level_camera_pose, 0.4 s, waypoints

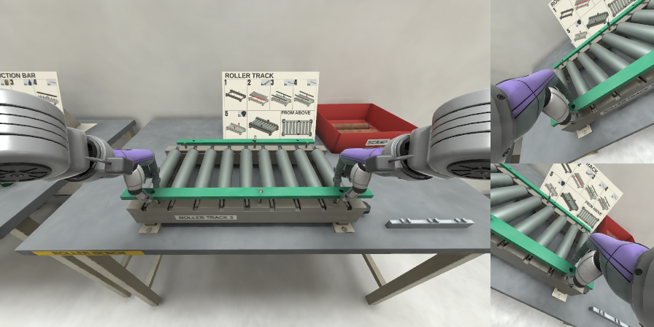R 215 274 244, 0 100 0, -1 0 100, 10, tips 16 30 124, 16 66 125, 7 45 62, -11 43 55. L -205 275 241, 0 100 0, 0 0 -100, 10, tips 15 -30 124, 15 -65 125, 7 -45 63, -10 -43 56. Base. Head 0 39. Camera 1200, 0 63 78, 100 0 0
R554569311500600500499500600010t500500500i500500500m500500500r500500500 L449569310500600500500500400010t500500500i500500500m500500500r500500500 B500500500 E500500

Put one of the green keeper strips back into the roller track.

R554570311500600500500500600000t502517495i502482495 L449570310500600500500500400000t502485496i502515495
